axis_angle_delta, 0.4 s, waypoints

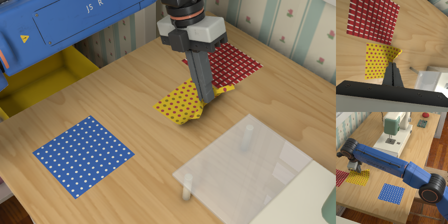R 96 -998 44, -36 -3 -93, -93 -7 36, 2. Camera -257 -545 615, 48 -47 -74, -68 -73 2

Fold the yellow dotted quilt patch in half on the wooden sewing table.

position: 3.0 0.3 0.1; rotation: -0.09 1.00 -0.04 12.9; gripper: 0.3
